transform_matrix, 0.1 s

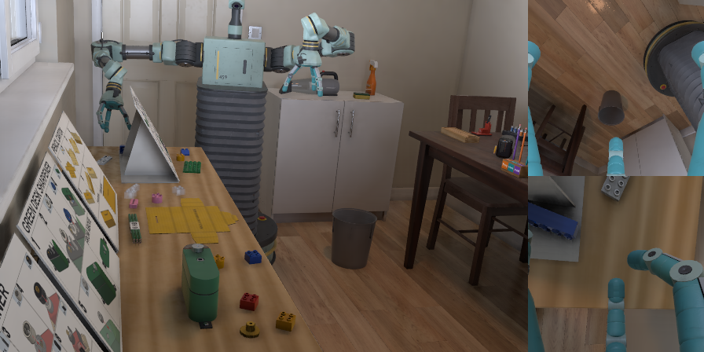R 437 -489 94, 55 -4 -84, -17 -98 -7, 72, tips 0 -90 144, 18 11 146, -18 11 146. L 527 269 305, 0 0 -100, 0 -100 0, 142, tips 0 82 147, 71 -41 147, -71 -41 147. Base. Camera 2658 -70 598, -95 9 -29, 7 99 7
right matrix: 0.819 -0.167 0.549 0.437 -0.177 -0.984 -0.035 -0.489 0.546 -0.068 -0.835 0.094; gripper: 0.072; thumb: 0.000 -0.090 0.144; index: 0.018 0.011 0.146; middle: -0.018 0.011 0.146
left matrix: 1.000 0.000 -0.001 0.527 0.000 -1.000 0.001 0.269 -0.001 -0.001 -1.000 0.305; gripper: 0.142; thumb: 0.000 0.082 0.147; index: 0.071 -0.041 0.147; middle: -0.071 -0.041 0.147
base: 0.000 0.000 0.000

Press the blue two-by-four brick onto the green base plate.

right matrix: 0.806 -0.079 0.587 0.449 -0.064 -0.997 -0.046 -0.466 0.589 -0.001 -0.808 0.070; gripper: 0.071
left matrix: 1.000 0.000 -0.001 0.527 0.000 -1.000 0.000 0.269 -0.001 0.000 -1.000 0.305
